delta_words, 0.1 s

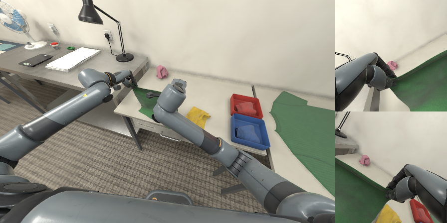R 40 387 439, 6 92 39, 29 -39 88, 0, tips 16 35 125, 24 50 125, 6 49 125, -14 43 56. L -184 388 512, 31 90 30, -29 39 -87, 0, tips 15 -38 124, 24 -50 125, 6 -50 125, -14 -43 56. Base. Head 6 50. Camera 1422, 0 77 64, 100 0 0

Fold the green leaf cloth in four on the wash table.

R up 28 near 5 tipnear 3 cw 1t503524491i499488496m500490495r500500500 L left 2 up 28 near 5 tipnear 2 tipleft 1t504477491i499512495m500510494r500500500 B500500500
